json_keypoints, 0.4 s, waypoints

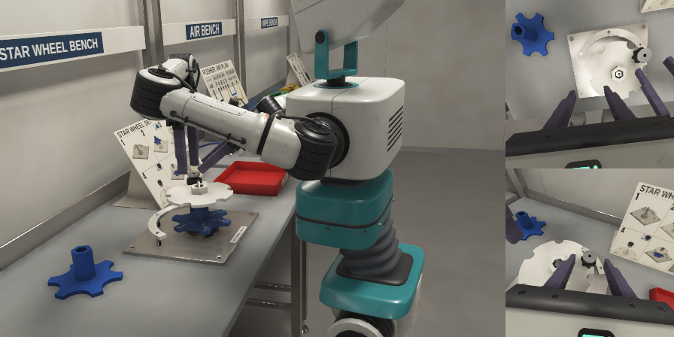R 509 -126 194, 71 30 -64, 39 -92 0, 66. L 455 40 247, 0 1 -100, 17 -99 -1, 66. Base. Camera -247 1072 629, 42 -85 -31, -90 -44 -3
{"right": {"points": [424.6, -162.6, 270.9, 492.4, -86.9, 193.8, 526.4, -166.0, 194.1]}, "left": {"points": [455.6, 38.9, 366.8, 462.2, -2.4, 246.4, 447.9, 82.1, 247.2]}, "base": [0.0, 0.0, 0.000]}

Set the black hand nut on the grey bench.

{"right": {"points": [453.7, -149.2, 242.1, 521.5, -73.6, 165.0, 555.5, -152.6, 165.4]}, "left": {"points": [455.9, 39.0, 366.6, 462.4, -2.3, 246.3, 448.1, 82.2, 247.0]}, "base": [0.0, -0.1, 0.000]}
